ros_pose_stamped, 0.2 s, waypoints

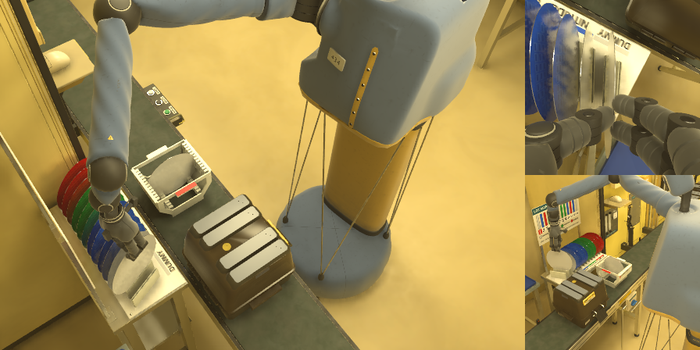R 898 -162 332, -1 7 -100, -20 98 7, 0, tips 0 -9 176, 15 9 178, -15 9 178. Base. Camera 1188 581 1811, -41 -36 -84, -68 73 2
pose: {position: {x: 0.8983, y: -0.1624, z: 0.3322}, orientation: {x: 0.099, y: -0.994, z: -0.037, w: 0.001}}
gripper: {position: 0.0000}
thumb: {thumb_x: 0.0000, thumb_y: -0.0089, thumb_z: 0.1762}
index: {index_x: 0.0152, index_y: 0.0087, index_z: 0.1775}
middle: {middle_x: -0.0152, middle_y: 0.0088, middle_z: 0.1776}
base: {forward: 0.0000, left: 0.0000, turn_left: 0.000}

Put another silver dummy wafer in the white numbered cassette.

pose: {position: {x: 0.8841, y: -0.1619, z: 0.3722}, orientation: {x: 0.099, y: -0.994, z: -0.037, w: 0.001}}
thumb: {thumb_x: 0.0000, thumb_y: 0.0066, thumb_z: 0.1684}
index: {index_x: 0.0152, index_y: -0.0041, index_z: 0.1717}
middle: {middle_x: -0.0152, middle_y: -0.0035, middle_z: 0.1725}
base: {forward: 0.0004, left: 0.0005, turn_left: 0.000}
